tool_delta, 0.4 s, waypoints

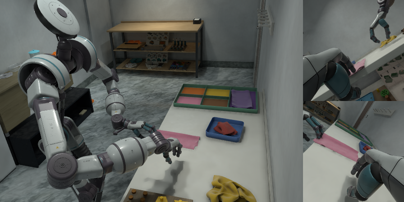R 45 963 1205, 10 98 14, 57 -17 80, 40, tips 21 28 153, 30 88 155, 6 88 154. L -84 1030 1503, 66 71 -23, -67 71 24, 50, tips 22 -23 153, 30 -93 154, 5 -93 155. Base. Camera 1024, -3 45 89, 100 7 0

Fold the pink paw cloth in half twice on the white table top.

R523531498501501500504t500498500i500502500m500502500 L500496497500500500499t500499500i500501500m500501500 B500500500
